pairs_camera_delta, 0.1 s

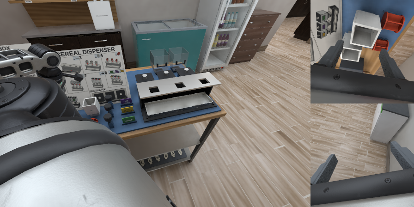R 515 80 -15, 80 16 58, 52 31 -80, 110. L -415 -1 509, -30 71 63, 23 70 -68, 74. Base. Head 45 46. Camera 507, 0 -70 -72

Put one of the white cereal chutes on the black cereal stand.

R: position x=+0 y=+0 z=+0 | L: position x=+0 y=+1 z=+1 rotation rx=-0.1 ry=+0.1 rz=+0.1
